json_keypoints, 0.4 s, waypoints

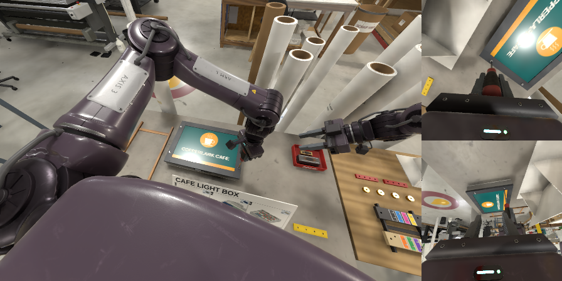R 517 -186 1175, -6 71 -71, -100 -8 1, 47. L 425 -2 1087, 0 0 -100, 75 66 1, 29. Base. Head 23 57. Camera 121 25 1626, 50 21 -84, 39 -92 0
{"right": {"points": [524.3, -271.1, 1259.6, 550.2, -183.8, 1174.6, 483.8, -189.1, 1175.1]}, "left": {"points": [424.6, -2.2, 1206.6, 443.3, 14.5, 1086.8, 406.5, -17.8, 1086.5]}, "base": [0.0, 0.0, 0.000], "head": [0.399, 0.999]}

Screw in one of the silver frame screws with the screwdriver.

{"right": {"points": [524.3, -271.1, 1259.9, 550.3, -183.9, 1174.9, 483.9, -189.1, 1175.4]}, "left": {"points": [424.5, -3.0, 1205.0, 435.2, -3.1, 1085.0, 414.8, -2.2, 1084.9]}, "base": [0.0, 0.0, -0.001]}
